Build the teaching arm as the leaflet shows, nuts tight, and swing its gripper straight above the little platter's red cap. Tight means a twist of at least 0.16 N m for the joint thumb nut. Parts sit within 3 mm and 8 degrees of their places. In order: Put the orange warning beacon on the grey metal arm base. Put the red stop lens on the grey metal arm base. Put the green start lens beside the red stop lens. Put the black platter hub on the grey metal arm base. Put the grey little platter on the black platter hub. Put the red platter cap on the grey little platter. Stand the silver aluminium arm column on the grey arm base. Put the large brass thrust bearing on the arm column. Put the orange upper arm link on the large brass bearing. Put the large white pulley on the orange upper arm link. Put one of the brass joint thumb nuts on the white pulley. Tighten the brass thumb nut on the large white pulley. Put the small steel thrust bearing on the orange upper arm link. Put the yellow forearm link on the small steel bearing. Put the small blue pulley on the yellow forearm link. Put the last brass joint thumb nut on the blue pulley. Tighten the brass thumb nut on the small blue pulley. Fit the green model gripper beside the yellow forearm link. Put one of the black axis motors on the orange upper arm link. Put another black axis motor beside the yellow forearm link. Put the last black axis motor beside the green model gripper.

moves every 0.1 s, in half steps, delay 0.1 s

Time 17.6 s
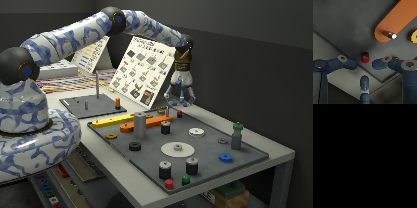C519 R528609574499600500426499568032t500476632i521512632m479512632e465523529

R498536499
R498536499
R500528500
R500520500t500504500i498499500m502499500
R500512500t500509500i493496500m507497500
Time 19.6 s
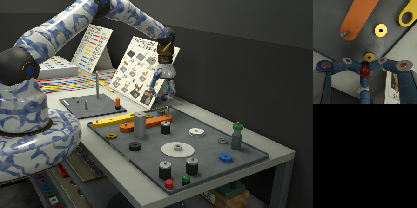C519 R507603580500600500439500579016t500484632i514508632m486508632e449508533

R380494533497522501500
R380496533497522501500
R377494533500524500500e420476509
R377494533500524500500e421482507
R380494533499522502500e428488506
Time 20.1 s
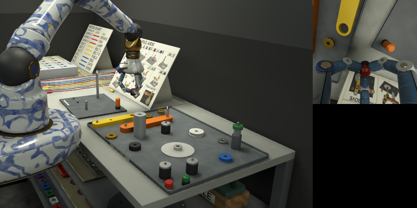C519 R475601589500600500458500591016t500484632i514508632m486508632e428498535

R380496533499522502500
R380496533499524502500
R381496531499524502500
R380500533500522500500
R381510531500522500500
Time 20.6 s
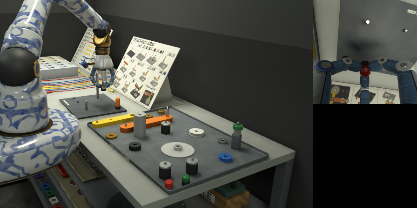C519 R442600598500600499479501598016t500484632i514508632m486508632e409496536

R388524530502522501500
R412540523502520501500e450530516
R441550516499516502500e463534518
R470544509
R489534503502504501500
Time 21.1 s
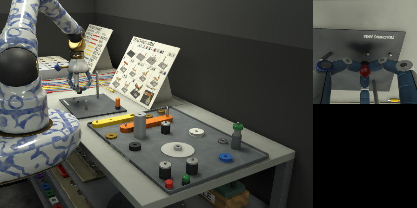C519 R416608605500600499498501600016t500484632i514508632m486508632e395502540

R497518501
hold
hold
hold
hold
hold
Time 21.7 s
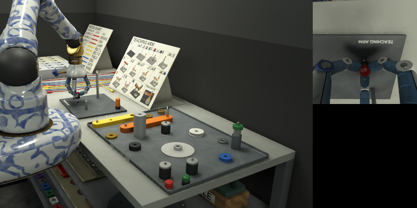C519 R415613606500600500499500600016t500484632i514508632m486508632e394505541

R501504498
R499508497
R499512497
R500512500
R500510500
R500510500
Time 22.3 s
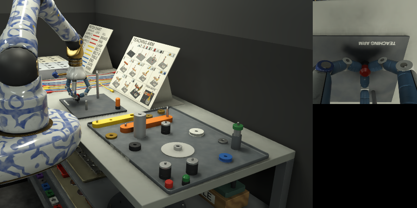C519 R415615605500600500499500600016t500484632i514508632m486508632e394506542

R500510500
R500510500
R500512500
R500512500
R500512500
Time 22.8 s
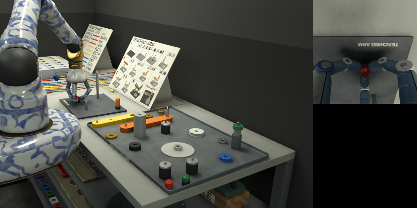C519 R415618605500600500499500600016t500484632i514508632m486508632e394507543

R500516500
R500518500
R500518500
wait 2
R500510500
R500504500t500509495i487493491m513493491
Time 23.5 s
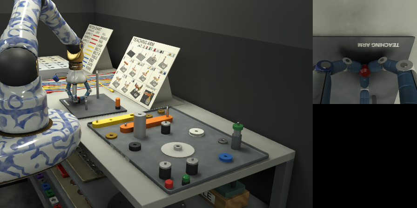C519 R415619605500600500499500600016t500485631i514507631m485508631e395507543

R498500499t500503498i495497497m505497497
R498498499t500499500i500501500m500501500
Rt500498500i501501500m499501500
Rt500497500i502501500m498501500
Rt500497500i502501500m498501500
Rt500493501i505503500m495503500
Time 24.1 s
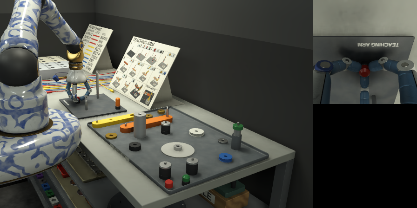C519 R415619605500600500499500600018t500484631i515508631m485508631e395507543

Rt500491502i505503501m495503501
Rt500490502i504503501
Rt500489503m498502501
Rt500490503
Rt500500501
